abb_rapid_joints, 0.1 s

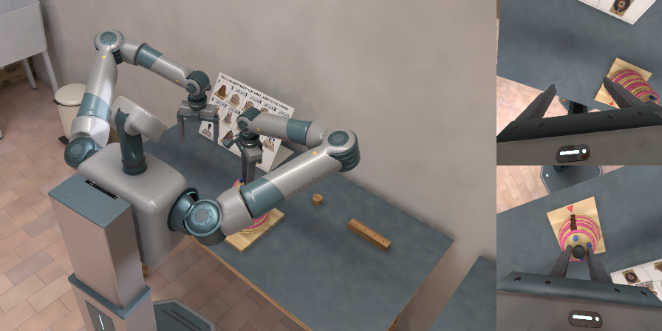R joints 115 36 -105 129 -74 78 123, 448 -133 219, 0 0 -100, 56 83 0, 39. L joints 119 32 -107 120 -69 77 104, 484 114 248, 0 0 -100, 36 -93 0, 120. Torso joints 679. Base. Camera -625 -791 1410, 64 39 -67, 55 -83 4
T_ROB_R: MoveAbsJ [115.0,35.6,-104.9,129.0,-74.0,77.7,123.4], vmax, fine, tool0;
T_ROB_R: g_MoveTo 39.0;
T_ROB_L: MoveAbsJ [119.0,31.8,-106.9,120.5,-69.1,77.4,104.0], vmax, fine, tool0;
T_ROB_L: g_MoveTo 119.5;
Set_torso [679.2];
Set_base [0.0,0.0,0.0];

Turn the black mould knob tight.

T_ROB_R: MoveAbsJ [112.1,36.1,-101.2,129.0,-74.8,80.7,87.2], vmax, fine, tool0;
Set_base [-0.1,0.0,0.0];
